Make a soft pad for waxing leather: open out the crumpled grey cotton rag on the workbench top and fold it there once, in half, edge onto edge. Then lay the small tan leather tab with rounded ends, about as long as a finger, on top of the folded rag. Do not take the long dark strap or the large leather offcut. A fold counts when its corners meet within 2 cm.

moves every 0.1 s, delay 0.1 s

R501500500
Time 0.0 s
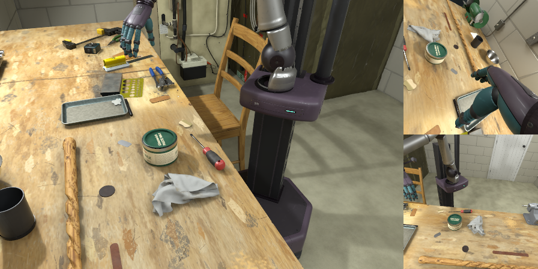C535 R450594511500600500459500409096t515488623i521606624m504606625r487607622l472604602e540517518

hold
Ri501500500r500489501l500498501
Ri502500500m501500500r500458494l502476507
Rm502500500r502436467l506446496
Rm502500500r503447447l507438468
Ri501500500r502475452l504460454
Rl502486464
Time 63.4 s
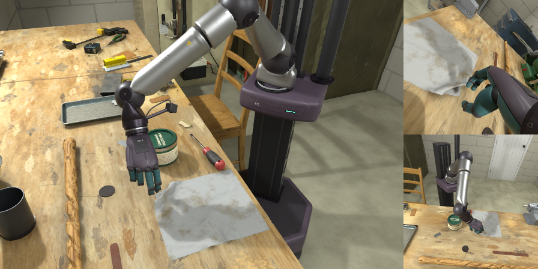C535 R468647402500600500534500406032t515523624i524570625m506571625r490540566l479539560e524548455

hold
R501500501499500499500t500499500
R504501500493497497500t500504499i500498499m500498499
R507504498486494495500t500502500i500499500m500498500
R510505497481491493500t500505499i500497499m500497499
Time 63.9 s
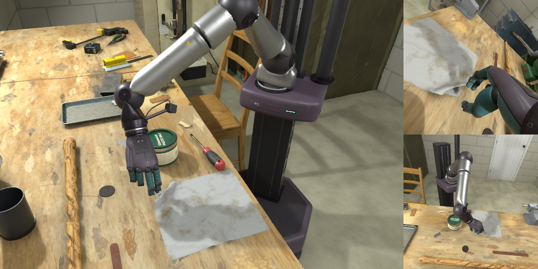C535 R469647402501600499535498406032t515523624i524570625m506570625r490540566l479539560e523548455

R511507497478490493500t500510498i499495499m500495498r500500497l500500497
R511507497477490492500t500498500i500501500m500501500r500500501l500499500
R510509497478491493500t500501500i500500501m500499500r500500499
R507509498484494494500t500494502i501503501m500503502r500500502l500500502
R504510499
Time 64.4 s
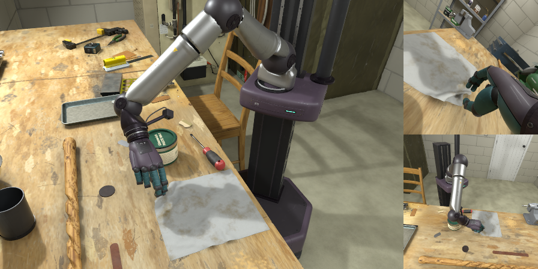C535 R473650400512596474544471415025t515528623i523568625m506568624r490540565l479539559e513552460

R501510500i500501500
R500510501498501500500t500499500
R496507503501503501500
R492504506503505502500
R490503507506507503500
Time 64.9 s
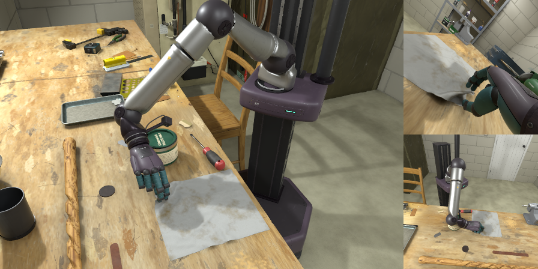C535 R473654399516593466545463419028t516526624i524569625m506569626r490540566l479539560e509556461

R488503508508507504500t499496501
R489503506513507506500
R491504505518505508500t498493501
R494504501522504509500t498492502
R497505500523502510500t498491502
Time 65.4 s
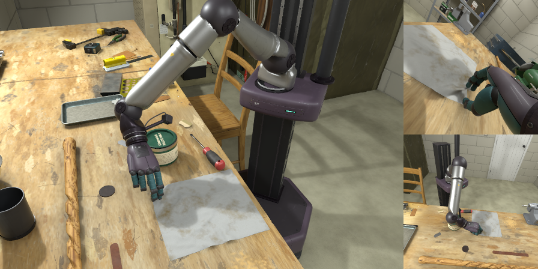C535 R469655401508597476540475412024t516530623i524569625m506569626r490540566l479539560e513554459

R498504499518502508500t498490502
R499503501511501505500t498489502
hold
Rt498490501
Rt499492501
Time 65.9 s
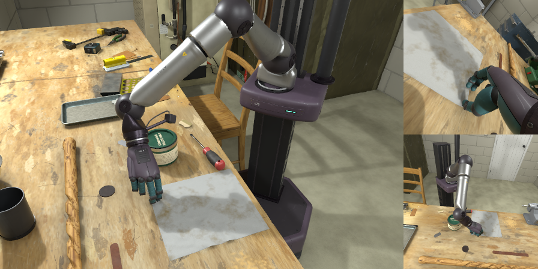C535 R468655401499600497539497408029t515525625i524569625m506569626r490540566l479539560e520552453

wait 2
Rt500496500
Rt501497500
R500503501503498501500t501498500
R501503501505497502500t501499500
R501503501505496502500t501499500
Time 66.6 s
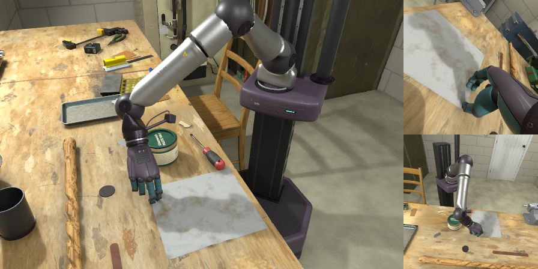C535 R468655402498600499540500408032t514522625i524569625m506569626r490540566l479539560e521553453

Rt501500500
R501503502t501504499i500499500m500498499
Rt501510499i500497500m500496499r500500498l500500498
Rt501513497i500495499m500495498r500500497l501500497
Rm500496499
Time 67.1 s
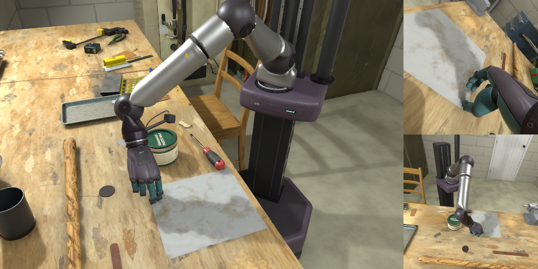C535 R468655401497600501542503409025t516527624i523568625m506566625r490540565l478539559e522553452

Rt500504499r500500497l501501497
Rt499492502i500504501m500505502r500500502l500500502
R500501502t499490503i501506502m500506502r500500502l500500502
R500498502t499492502i501507502l500499503
R500495503500501500500i501507502m500504501r500500501
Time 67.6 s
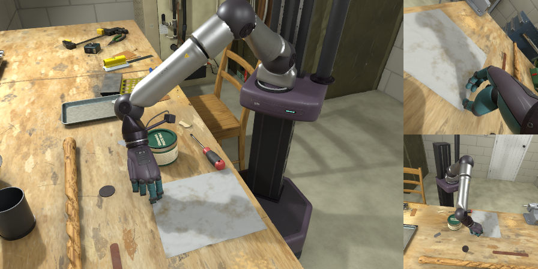C535 R468655402497600502542503409025t515526624i523566625m506567625r490540565l479539559e522553452

R499494506499503498500t500498500i501507502m500504501r500500501
R498493509498504497500i500505501m500502500
Ri500500499m501500500
R499496506499502498500i499497499m500499500
Rm500499500
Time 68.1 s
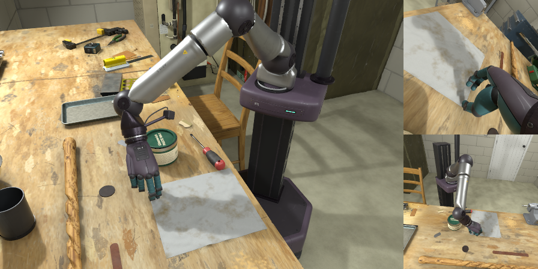C535 R467654404499600500539501408033t515524625i524572626m506570626r490540566l479539559e521552453

Ri500498500
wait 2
R500502500t500503499i500498499m500498499
R500505500499500500500t501508498i499496499m500496498r500501498l500501498
R500507500t500503500i500498500m500498500r500501500l500501500
R500507501t500505500i500498500m500498500r500500499l500500499e494503502
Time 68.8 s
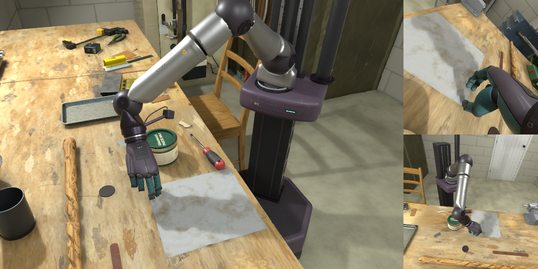C535 R467654404500600500539500408027t515526624i524568625m506568625r490540566l479539559e521552453

Rt500507498i500496499m500496499r500500497l500500498
R501502501t500497500i500501500m500501500r500500501l500499501
Rt500494501
Rt499491502r500500502l500500502
Rt499492502i500503501m500502501r500500501
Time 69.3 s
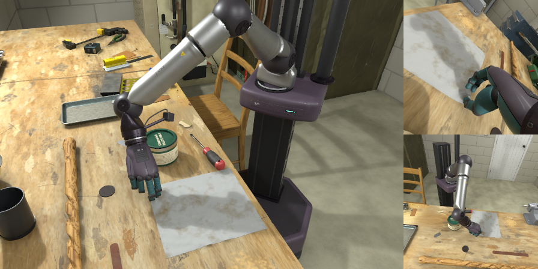C535 R467656404500600500539499408022t515530623i524566625m506566624r490540565l478539559e519552454

hold
Rt500494501i500501500l501500500
Rt500494501
Rt500503501i500495500m500495500
Rt500504500i500496500
Rt500505500i500495500m500495500
Rt500506499i500495500m500495500
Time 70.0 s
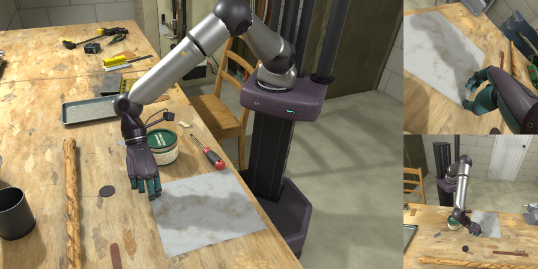C535 R467655404500600500539500408023t515527625i524565625m506565625r490540566l479539560e520552454

Rt501507498i500498499m500498499r500500499
R500501500t501514496i499495498m500495497r500500497l500500498
Rt502518495i499493498m500493497
Rt501514496r500500497l501500497
Rr500500497
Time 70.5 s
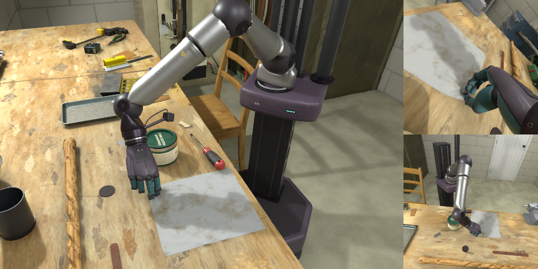C535 R467656404500600500539500408003t516541622i523559624m506558623r490540564l479539558e519553454

Ri500496499m500497499l501501497
R501499501t500503499i500497499m500498500r500500497
Rt500501500i500498499m500499500r500500497l500500498
Rt500498501i500499500m500500501l500500498
Rt499497502i500500501r499501498l500500498
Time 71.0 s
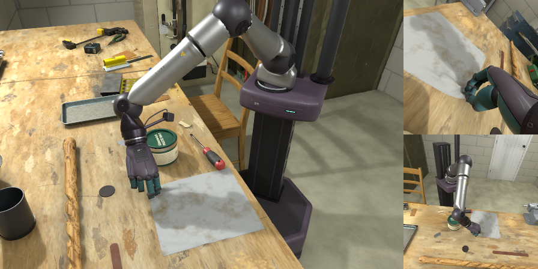C535 R467656404500600500539500408000t516543621i523557624m506556623r491540560l479540554e519553454

Rt499496502i500501501m500501501l500501499
Rr499501500l500501501
Rt500498501r500501502l500500502
Rt500498500r500500503l500499503
Rr500500503
R500500501t500503499i500498500m500498500
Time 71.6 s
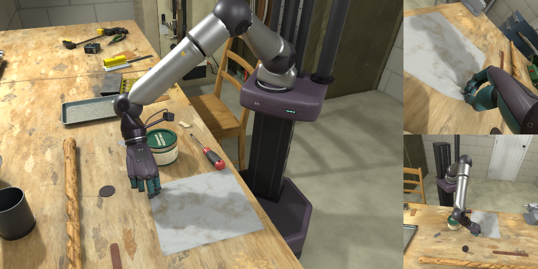C535 R467656404500600500539500408003t515539623i523557625m506557624r490541561l478540555e519552454

R500501501t501509497i499495498m499495498r500500499l501500500
Rt501514495i499493498m499493497r500501497l501501498
Ri499494498
Rr500501497l500501498
Rr500501497l500500498
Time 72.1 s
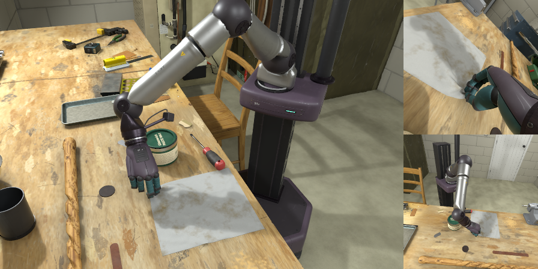C535 R467656404500600500539499408000t516543622i523555624m506553623r490542559l479541554e519553454

Rl500501498
Rl500501498
Ri499494498r500501499
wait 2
R510491504498500506500t501511496
R519482507495501513500
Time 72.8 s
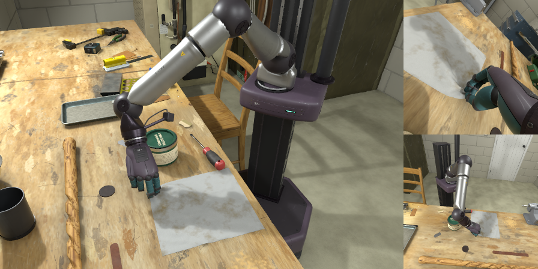C535 R467656404500600499539499408000t516543622i523555624m506553623r490543556l478542551e519553454

R528473509493501519500m500496498
R532470510493501521500
R534471511493501522500m500495498
R536474512492502523500
R540476513492502524500
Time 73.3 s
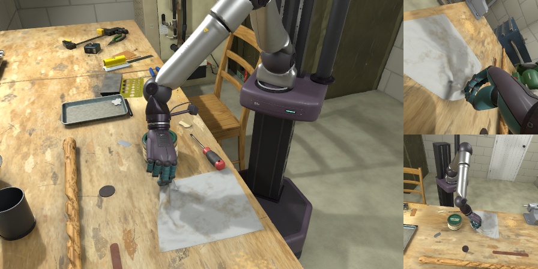C535 R476646406476597490538500407000t516543622i524555625m506553623r490543556l478542551e532537460

R543480515492502524500t501511496
R546485516492501524500
R546491516493501523500e541479520
R545498517493501523500i498493498e544488505
R544503516493502523500
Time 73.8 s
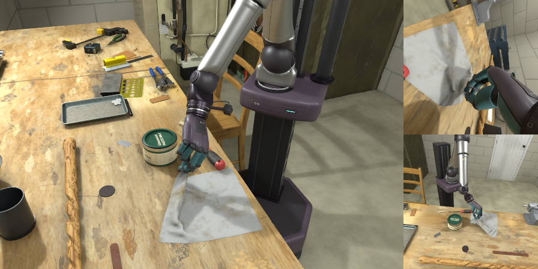C535 R492639411448583480536500407000t516544622i524555625m506553623r490543556l478542551e547523473

R542508516493502524500
R539511516493503524500m500495498
R537514516493503524500t501512495i499492497
R536515516493503524500
R533516515493502522500
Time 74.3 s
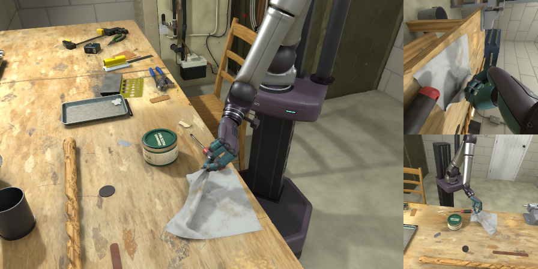C535 R507642416427563474534500406000t516543623i523555625m506552624r490543556l478542551e563525466

R530516514494502519500
R527516512495501515500
R524516511496501512500
R517512508
hold
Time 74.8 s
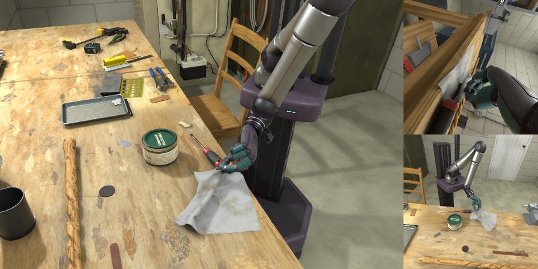C535 R518648421415543471532500405000t516543623i524555625m506552624r490543556l478542551e577538450

R504503503499500502500
hold
hold
hold
hold
hold
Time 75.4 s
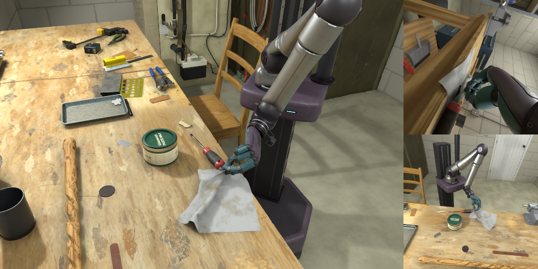C535 R520649421413541471532500405000t516543623i524555625m506552624r490543556l478542551e581543446

R511498500500504500500
R522497500500508500500
R530496500500511500500
R530496501500511500500
R521498502500508500500
hold
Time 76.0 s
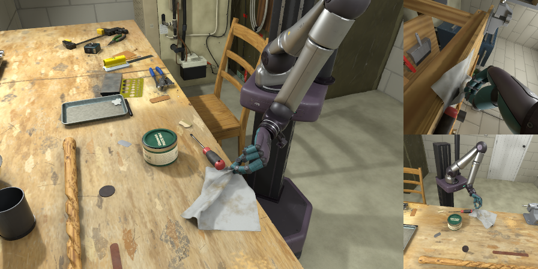C535 R527648421411540479523500403000t516543623i524555625m506552624r490543556l478542551e588540451

hold
hold
hold
hold
hold
R501496502500501499500
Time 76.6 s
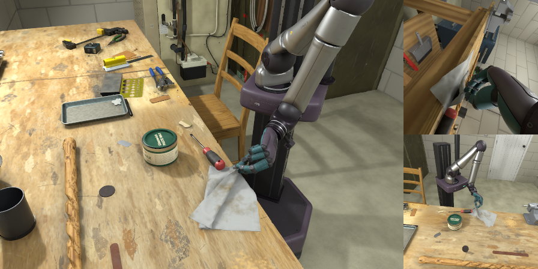C535 R530648422410540482519500402000t516543623i524555625m506552624r490543556l478542551e591539453

R501493502500502499500
R502490502
R502490503500503500500
R503490503
R504491504499503500500
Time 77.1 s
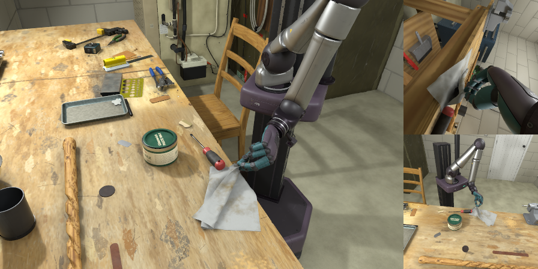C535 R530646422410541485517500401000t516543623i524555625m506552624r490543556l478542551e590536456

R505493504
R505495505499502500500
R505496505500502500500
R505497505
hold
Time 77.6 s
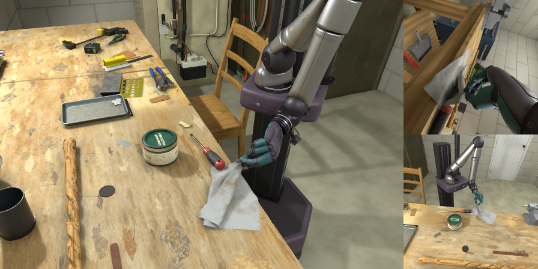C535 R532643424410541487514500401000t516543623i524555625m506552624r490543556l478542551e591533460

hold
hold
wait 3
R502504501500501502500
R504508501499502503500
R507512501499502504500
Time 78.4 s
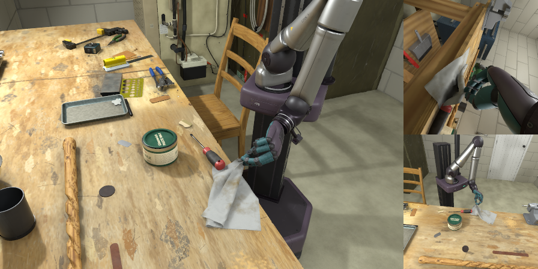C535 R533643424410541488513500401000t516543623i524555625m506552624r490543556l478542551e592533461

R508514501499502505500
R507515501500502505500
R506515501500503505500
R505514501500503505500
R505513501
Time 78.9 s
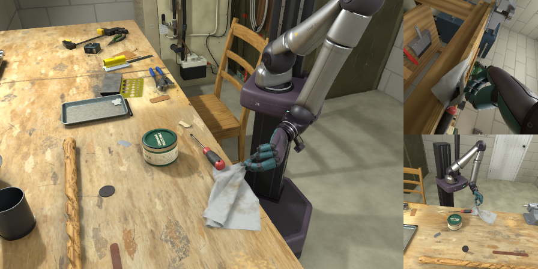C535 R535648424407535490511500401000t516543623i524555625m506552624r490543556l478542551e598541455

R504513502500502504500
R503512502499502504500
R503512501499502504500
R503512501499502504500
hold
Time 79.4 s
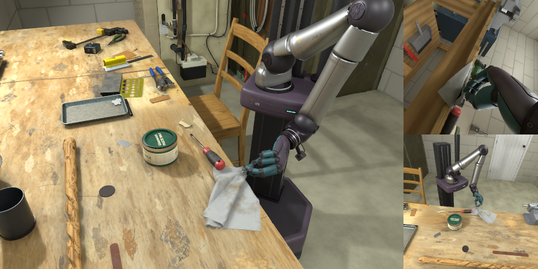C535 R537653425405530493508500400000t516543623i524555625m506552624r490543556l478542551e604549450

R501505501
hold
hold
hold
Ri498493497
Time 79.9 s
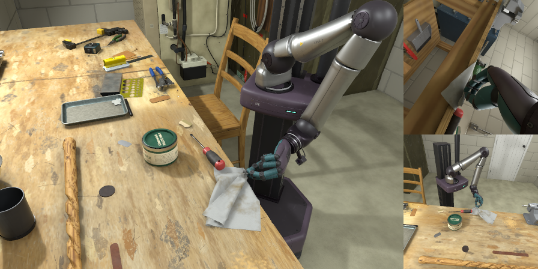C535 R538655424404527494506500400000t516544623i524555625m506552624r490543556l478542551e606553449

Rt500505498i499498499m500500499r500499501l501499501
Rt499492501i500506500m500509501r500498506l501497503
Rt499483502i500512501m500515502l501498507
Rt499481502i500513500m500516502
Rt500487501i500509500m500510501l500500504
Rt500495500i500503500m500503500r500500502l500500502
Rl500500502
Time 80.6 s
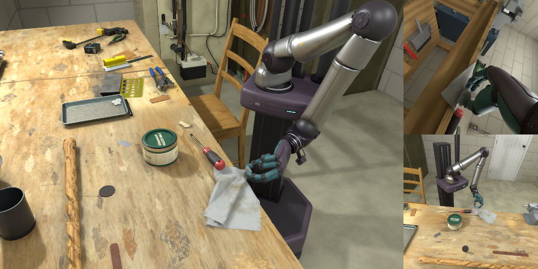C535 R538655424404528494506500400027t515526624i523568625m506568625r490541562l479539558e606553449

Rr500500502
Rr500500502
hold
Rr500499501
R501499501r500499501
R507497502
R514495502
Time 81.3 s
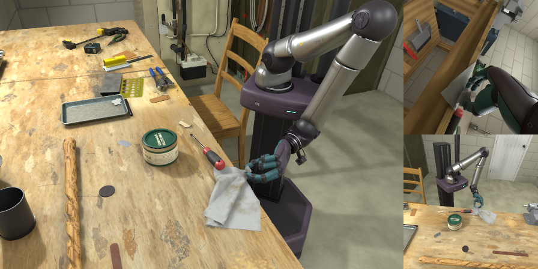C535 R538655424404527494506500400028t515525624i523568626m506568625r490540566l479539560e606553449

R519493502
R520489501500500499500
R517481498500501495500
R511471494500503491500
R503463490501505486500
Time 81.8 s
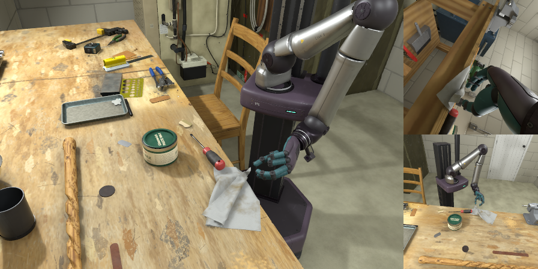C535 R545651424405530494506500400028t515525624i523568626m506568625r490540566l479539560e606548453

R496459486501506482500
R488465483500508480500
R482474482499509479500
R477485480499511478500
R473492479499512477500
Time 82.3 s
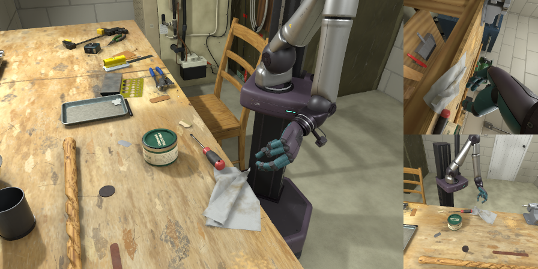C535 R542640419414551503496500400028t515525624i523568626m506568625r490540566l479539560e589527469

R469497478499513477500
R467500478498513477500
R466502477498513477500
R466503478498513477500
R466503478498513477500
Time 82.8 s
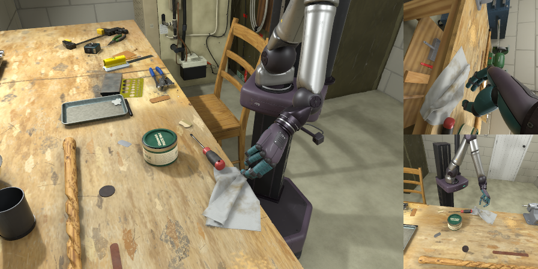C535 R532641411435574516479504402028t515525624i523568626m506568625r490540566l479539560e577522473

R466503478498513477500
R465503477498513477500
R465503477497513477500
R464503477497513477500
R464504478497513477500
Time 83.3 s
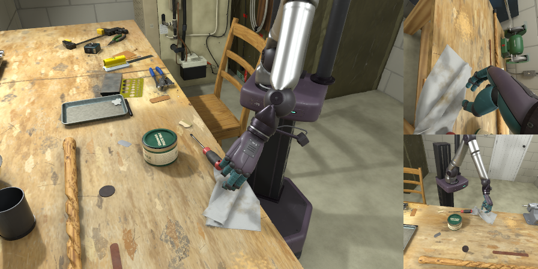C535 R520643402463590525464511407028t515525624i523568626m506568625r490540566l479539560e566523469

R465504478498513477500
R465505479498513477500e427518501
R467504480498512478500e427522504
R469504482498511480500e431524507
R477502488498508485500
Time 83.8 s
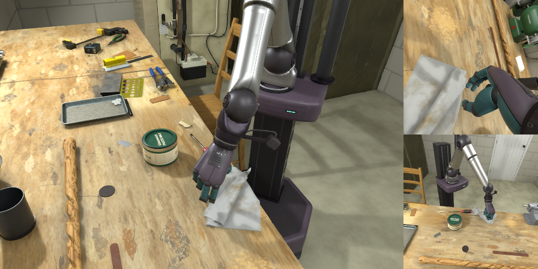C535 R509646393495596527454522414028t515525624i523568626m506568625r490540566l479539560e541528467

hold
hold
hold
hold
hold
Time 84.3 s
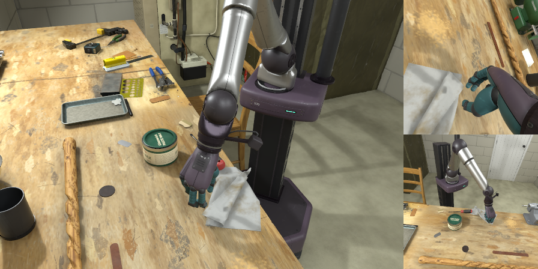C535 R505646391507596526452526416028t515525624i523568626m506568625r490540566l479539560e528533469

R499508501502494502500
R497515502504488503500e484512496
R497519502504487504500e481515496
R498517502503490503500e482513498
R500514502e487511498
R501512501
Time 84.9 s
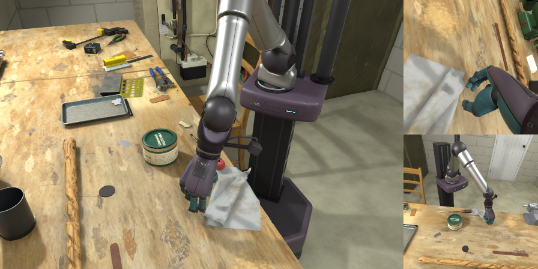C535 R503651391500595530460527412028t515525624i523568626m506568625r490540566l479539560e524537468

hold
hold
hold
hold
hold
hold
